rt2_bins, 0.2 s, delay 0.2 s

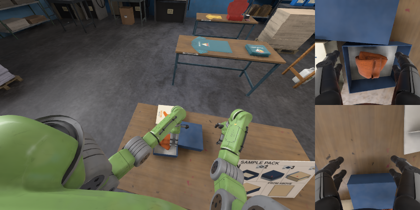R 523 -325 106, 0 0 -100, -100 -6 0, 112, tips 18 -64 147, 18 64 147, -18 64 146, -18 -64 146. L 432 -3 78, -16 -3 -99, -97 -19 16, 126, tips 19 74 146, 18 -74 146, -18 -74 146, -18 74 146. Base. Camera 105 21 852, 58 18 -79, 30 -96 0

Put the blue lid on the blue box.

0 128 128 128 128 128 128 29 128 128 128 128 128 128 128 128 128 128 128 128 128 126 126 128 128 128 0 128 128 128 128 128 128 128 128 128 128 128 128 128 128 128
